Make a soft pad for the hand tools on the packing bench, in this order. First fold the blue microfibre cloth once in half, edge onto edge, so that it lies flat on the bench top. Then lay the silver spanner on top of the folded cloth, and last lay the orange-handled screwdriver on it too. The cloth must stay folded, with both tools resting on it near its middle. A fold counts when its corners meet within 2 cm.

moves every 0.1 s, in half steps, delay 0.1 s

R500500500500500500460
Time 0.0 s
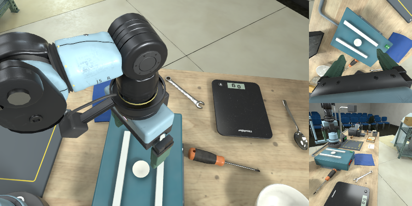C556 R498590292500600500435500576094

R494504509500496500460
R486510522500490500460
R472520544500480500460
R459532567500468500460
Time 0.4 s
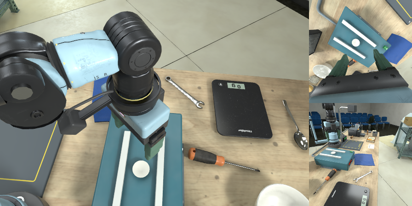C556 R496592295500600500431500572068

R451540583500460500469
R447542588500458500500
R444542591501456502500
R445544589501456502500
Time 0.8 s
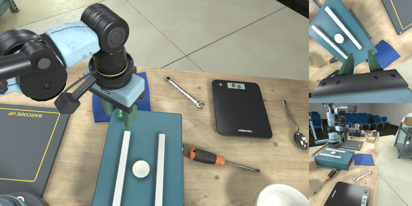C556 R485600312501600499413501550034

R445546589501458502500
R445550589501458502500
R445552589501458502500
R447554585503458500500
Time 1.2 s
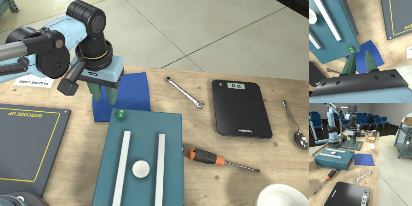C556 R474610331500600499402500521030

R451560583502460499500
R451566580500462500500
R460560565501470502500
R472550547501478502500
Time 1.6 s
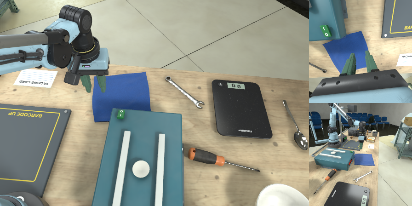C556 R463624349500600499400500491030

R485532528501486502500
hold
hold
R500500500
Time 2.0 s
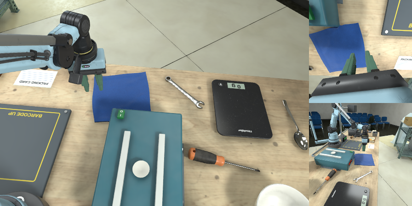C556 R461628352500600500401500485030

hold
R500504500
R500522500
R500542503
R498558504500498500500
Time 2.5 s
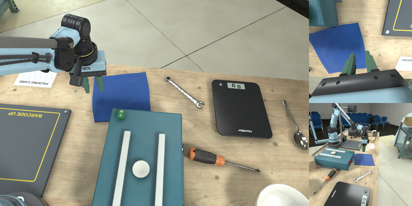C556 R461631352500600500401500485030

R500560503
R500544500
R500526500500500500491
R500512500
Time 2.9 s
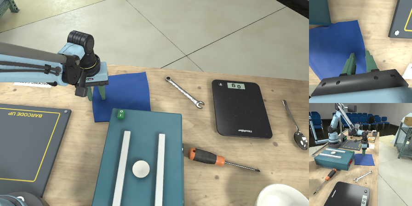C556 R460642353500600500401500484030

R503504500500500500490
R503504500500500500490
R503504500500500500490
R503504500500500500491
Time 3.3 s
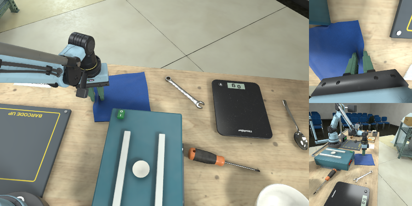C556 R461642353500600500401500484012

R503504500500500500494
R503504500500500500495
hold
hold
R506484501
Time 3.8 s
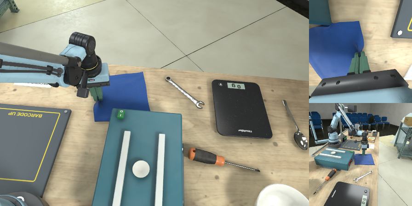C556 R461642353500600500401500484005

R511464502500500500490
R519448503500498503500
R529440504499498506500
R545444505499496508500
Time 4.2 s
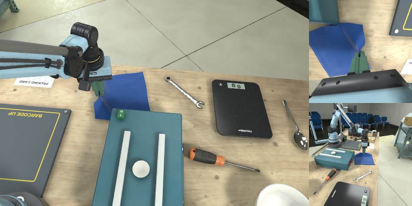C556 R464634353498600500401498483004

R561454506498494514500
R570474510497496519500
R577494512496498522500
R575514513496500522500
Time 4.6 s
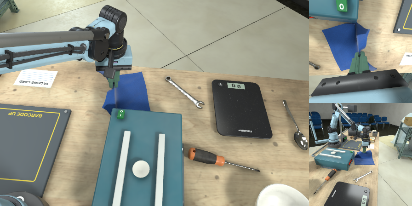C556 R477627355487599497403487481004

R568526514496500522500
R551534511497500517500
R535532508499500513500
R518520505
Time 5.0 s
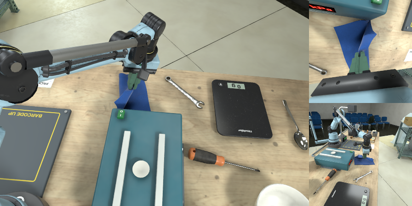C556 R490632357473596494406472481004

R507506503
hold
hold
R507510507500498503500
R512520511499496506500
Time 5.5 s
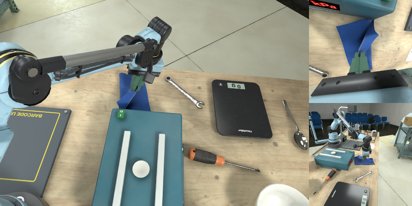C556 R491634357471596494406470481004

R514522512499496506500
R514520512501496504526
R510514510
hold
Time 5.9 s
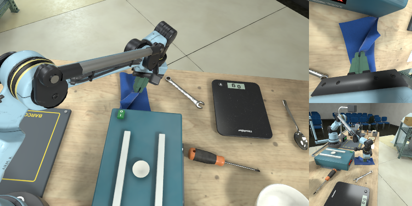C556 R493638359467594492408465479004

hold
hold
hold
R498500501500500500500
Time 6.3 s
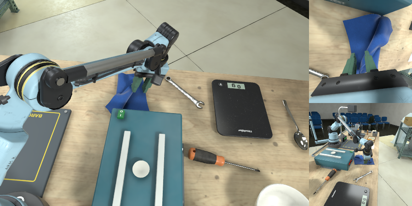C556 R494639360467594492409466479030

hold
hold
hold
R506502501505500482500
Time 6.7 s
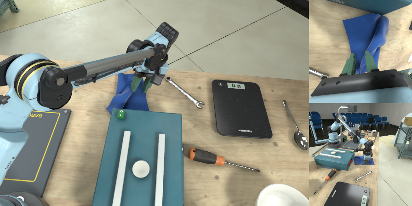C556 R494639360466594492409466479030

R514502502508500465500
R523502506511500456500
R533502509511500456500
R543502509506500464500
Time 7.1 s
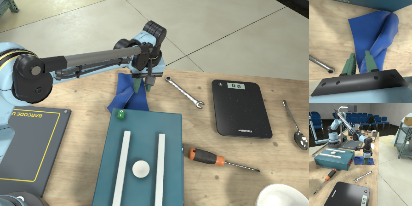C556 R498639361490599498403490477030

R550496509504498478500
R553476509504494488500
R556458507503486493500
R569462501502470496500
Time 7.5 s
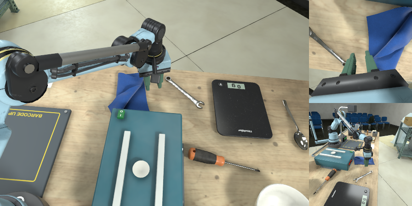C556 R508636363505600501404505474030

R580478496502454499500
R588492493502446499500
R583500493502448496500
R567502495502458496500
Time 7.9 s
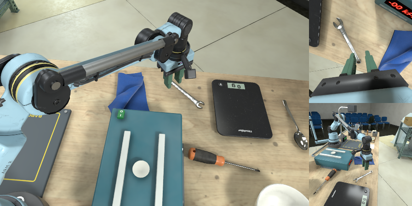C556 R525632362505600504417506445030

R547504497502470496500
R523502498502484499500
hold
hold
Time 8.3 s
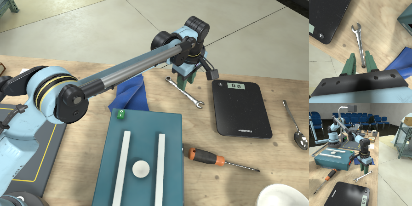C556 R533632361506600506428508431030

hold
R484498499500516500514
R466496497500534503500
R441492495501556504500
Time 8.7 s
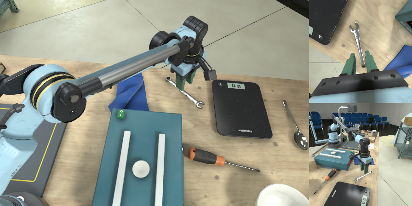C556 R531632361506600506423508436030

R423490491500572507500
R414490489500580507500
R412492489500582507500
R413496490497582507500
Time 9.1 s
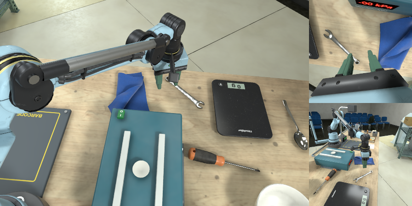C556 R515630359504600504402505482044

R413498490497584507500
R414500489497582507500
R417500490499578506500
R435502491498562504500
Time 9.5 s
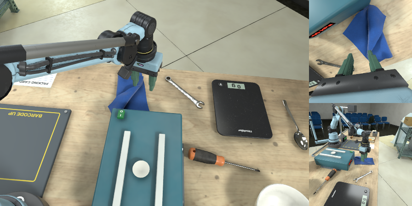C556 R497630357502600501408501540044

R455502495498544504500
R477500499500522503500
R493500500
hold
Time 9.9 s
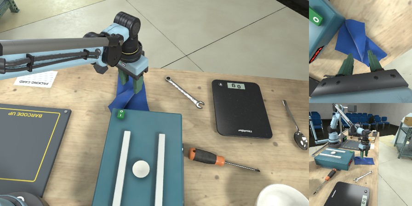C556 R489630356500600500422500563044

hold
R500516500500500500495
R497532500
R497540500
R497540500500500500505
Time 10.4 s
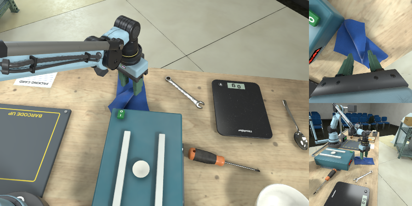C556 R488634356500600500422500563044

R499534498
R500524500500500500488
R502512499
R502504499498500501490
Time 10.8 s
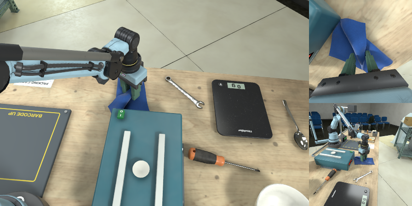C556 R488641356500600500422500563027

R502500499498500501490
R503500498500500500491
R503502498502500499491
R503502498500500500491
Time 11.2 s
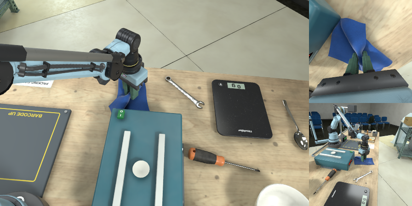C556 R489641356500600500422500563017

R502500499
R500500500500500500495
R500500500500500500495
R500500500500500500495
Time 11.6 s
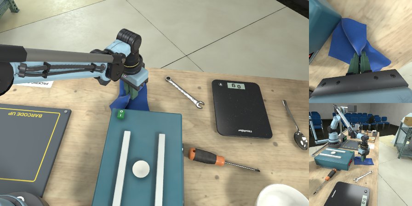C556 R489641355500600500422500563009

R500500500500500500495
hold
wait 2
R493482500499490498500
R481464501499478498500
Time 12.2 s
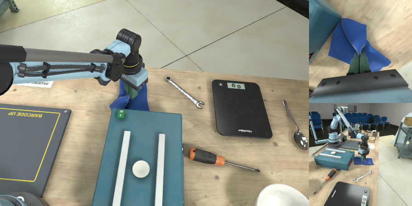C556 R489641355500600500422499563007

R467454498500464500500
R456454496500456500500
R446462496500450500500
R441474495500448500500
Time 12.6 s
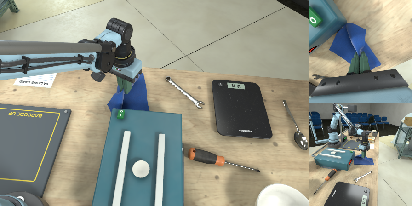C556 R483633355500600500410500544007

R437496493500448500500
R432516494500450500500
R435532494498456501500
R442538494498464501500
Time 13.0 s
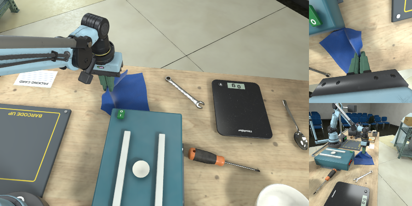C556 R470631354501600500400501508007

R456532499501476502500
R466520504501486502500
R471512508500492500500
R475508510498494501500
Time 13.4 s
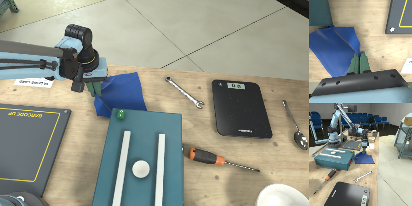C556 R460637354500600500401500488006

R476506512
R478506510501498502500
R484504509
hold
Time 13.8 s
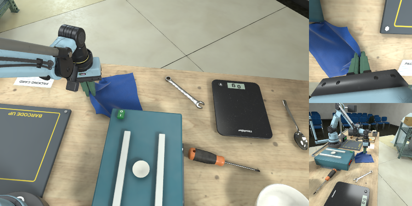C556 R455639355500600499401500485007

R495498506501500502500
hold
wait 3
R495498503501498502500
R504500495501488502500
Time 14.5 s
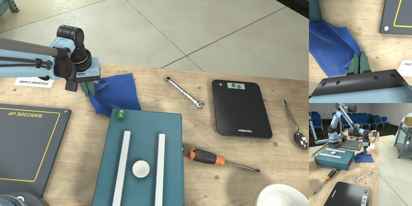C556 R455640355500600499401500484007

R510502486501478502500
R515504480501474502500
R518506480501474502527
R512504486500484500500
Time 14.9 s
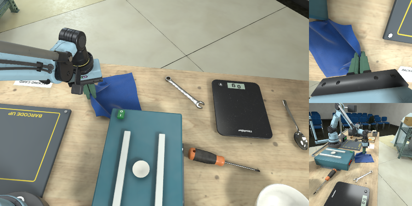C556 R456640353500600500404500471006

R504502495500494500500
R502500499
hold
hold
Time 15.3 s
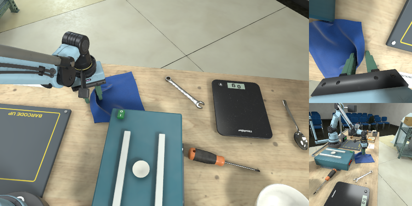C556 R458641351500600500407500464034

hold
hold
R506500508500520500526
R510502518500538500500
R494502523500540500500
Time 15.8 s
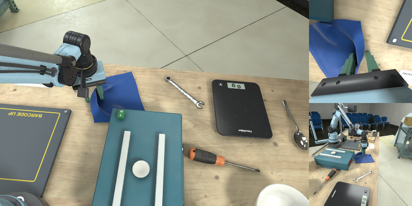C556 R459641352500600500404500473033

R474502526500530500500
R458500524500522500500
R453500523500516500500
R452500522500514500500
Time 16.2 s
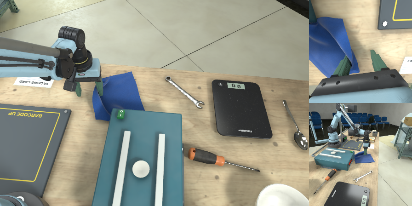C556 R453641357500600500400500494059

R450500520500512500500
R449500518500510500500
R451500517500508500500
R451500517501506502500
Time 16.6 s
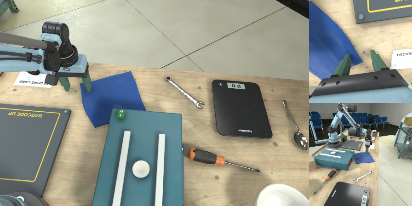C556 R443641361500600499400500502059

R453494516501504502500
R465470510500500500500
R485446506500494500470
R530446501500490500500
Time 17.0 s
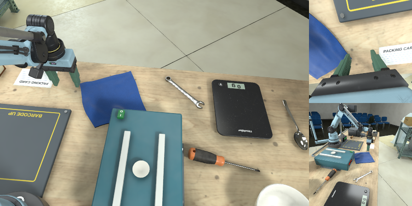C556 R434637364500600500400500504059

R571458497500486500500
R596472491500486500500
R604480491502484499500
R606488492502484499500
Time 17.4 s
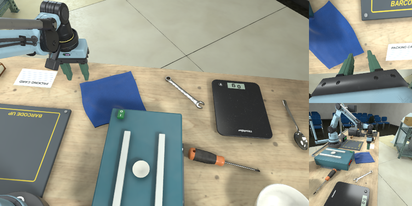C556 R449629363500600500400500494034

R606494492500482500500
R606498492500482500500
R606502492499482498500
R604504491499482498500
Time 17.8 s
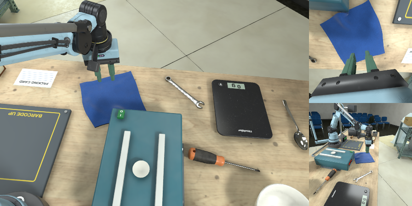C556 R472627361499600500402499481029

R593504494500484500500
R570504495502488499500
R542502497500492497500
R519502499
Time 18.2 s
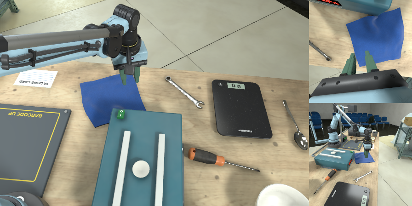C556 R489628360499600500404499471029

hold
R500500500500500500500
hold
R500502500
R500520500500498500500
R500542500500496500500
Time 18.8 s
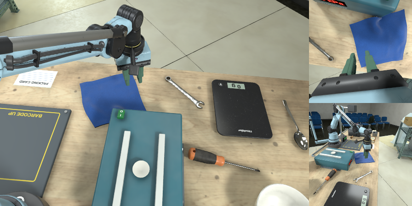C556 R490628360500600500405500470029

R498556501
R498560501500498500500
R500548500500498500500
R499530498500498500491
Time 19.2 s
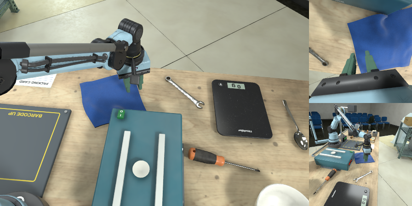C556 R490639360500600500405500468029

R499512498
R497504500500500500490
hold
R496504498500500500490
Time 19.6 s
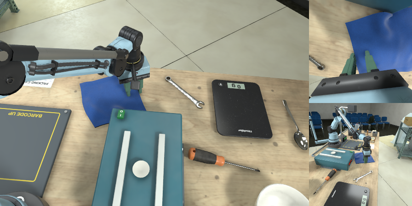C556 R490642360500600500406500467026

R496504498500500500490
R497504500500500500492
R498504501500500500495
R500504500
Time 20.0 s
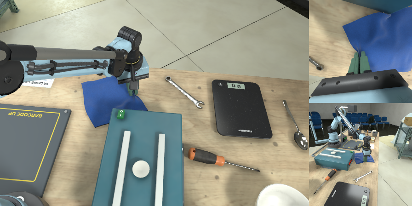C556 R489642360500600500406500467007

hold
R500504500
hold
R507498500500500500490
R513494498
R516490499
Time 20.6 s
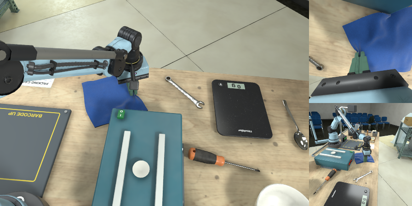C556 R489642360500600500406500467004

R512486499
R500472500
R486458498500500497500
R466448497501502494500
